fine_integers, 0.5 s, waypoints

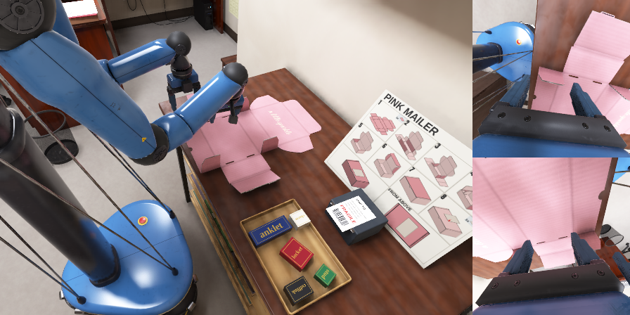R 479 56 100, -1 35 -94, -100 7 4, 75. L 379 161 107, -2 -3 -100, 100 5 -2, 80. Base. Camera 170 -642 764, 30 58 -76, 90 -44 3
47863,5557,10026,-19493,21147,3960,7542,37887,16098,10675,21596,22701,-531,8030,0,0,0

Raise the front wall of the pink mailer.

48304,6010,10026,-20145,20526,3466,7542,37887,16098,10675,22305,22122,10,8030,3,-6,1
